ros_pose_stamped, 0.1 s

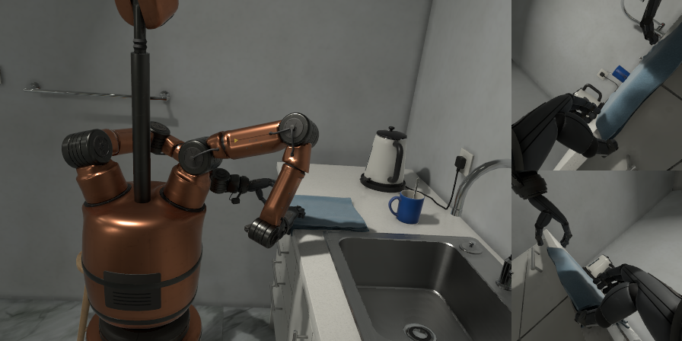R -6 -476 918, 59 -40 -71, 58 -41 71, 52, tips 12 7 105, 17 72 105, 3 71 106, -11 72 103. L 185 -438 915, 6 -69 -72, -6 71 -70, 49, tips 13 -8 104, 17 -70 105, 4 -71 105, -10 -72 103. Camera -1311 -255 1590, 93 -6 -35, -4 -100 7
right_pose: {position: {x: -0.0057, y: -0.4759, z: 0.9180}, orientation: {x: 0.818, y: 0.429, z: 0.182, w: 0.337}}
right_gripper: {position: 0.0519}
right_thumb: {thumb_x: 0.0124, thumb_y: 0.0070, thumb_z: 0.1046}
right_index: {index_x: 0.0173, index_y: 0.0718, index_z: 0.1050}
right_middle: {middle_x: 0.0031, middle_y: 0.0713, middle_z: 0.1055}
right_ring: {ring_x: -0.0107, ring_y: 0.0719, ring_z: 0.1026}
left_pose: {position: {x: 0.1854, y: -0.4375, z: 0.9148}, orientation: {x: -0.039, y: 0.926, z: -0.376, w: 0.016}}
left_gripper: {position: 0.0495}
left_thumb: {thumb_x: 0.0126, thumb_y: -0.0084, thumb_z: 0.1043}
left_index: {index_x: 0.0174, index_y: -0.0704, index_z: 0.1050}
left_middle: {middle_x: 0.0036, middle_y: -0.0705, middle_z: 0.1050}
left_ring: {ring_x: -0.0105, ring_y: -0.0716, ring_z: 0.1025}

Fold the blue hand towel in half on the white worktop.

right_pose: {position: {x: 0.0016, y: -0.4759, z: 0.9187}, orientation: {x: 0.818, y: 0.429, z: 0.181, w: 0.337}}
right_gripper: {position: 0.0522}
right_thumb: {thumb_x: 0.0125, thumb_y: 0.0068, thumb_z: 0.1046}
right_index: {index_x: 0.0173, index_y: 0.0720, index_z: 0.1050}
right_middle: {middle_x: 0.0032, middle_y: 0.0715, middle_z: 0.1055}
right_ring: {ring_x: -0.0106, ring_y: 0.0721, ring_z: 0.1026}
left_thumb: {thumb_x: 0.0128, thumb_y: -0.0083, thumb_z: 0.1043}
left_index: {index_x: 0.0174, index_y: -0.0706, index_z: 0.1050}
left_middle: {middle_x: 0.0036, middle_y: -0.0703, middle_z: 0.1050}
left_ring: {ring_x: -0.0105, ring_y: -0.0718, ring_z: 0.1025}
